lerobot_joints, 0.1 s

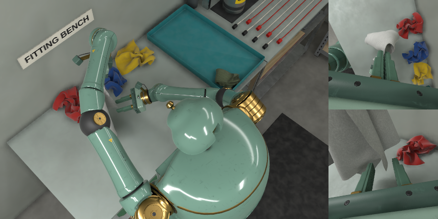R joints 31 27 -45 88 87 -26 -39, 570 -17 950, 57 76 -31, 80 -60 0, 37. L joints 120 -6 -104 49 148 -126 153, 572 54 1243, 14 23 -96, 85 -53 0, 2. Torso joints 400. Base. Camera -127 427 2330, 34 -36 -87, -73 -69 1
{"right_j1.pos": 31.3, "right_j2.pos": 27.0, "right_j3.pos": -44.9, "right_j4.pos": 87.7, "right_j5.pos": 87.0, "right_j6.pos": -26.0, "right_j7.pos": -38.9, "right_grip.pos": 34, "left_j1.pos": 120.2, "left_j2.pos": -6.2, "left_j3.pos": -104.4, "left_j4.pos": 48.8, "left_j5.pos": 148.4, "left_j6.pos": -125.8, "left_j7.pos": 153.0, "left_grip.pos": 2, "t1.pos": 399.5, "forward.pos": 0.0, "left.pos": 0.0, "turn_left.pos": 0.0}

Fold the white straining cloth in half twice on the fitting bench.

{"right_j1.pos": 32.4, "right_j2.pos": 24.9, "right_j3.pos": -45.0, "right_j4.pos": 84.7, "right_j5.pos": 88.6, "right_j6.pos": -26.1, "right_j7.pos": -41.2, "right_grip.pos": 34, "left_j1.pos": 120.3, "left_j2.pos": -6.2, "left_j3.pos": -104.4, "left_j4.pos": 48.7, "left_j5.pos": 148.4, "left_j6.pos": -125.9, "left_j7.pos": 153.1, "left_grip.pos": 0, "t1.pos": 399.5, "forward.pos": 0.1, "left.pos": 0.1, "turn_left.pos": 0.0}
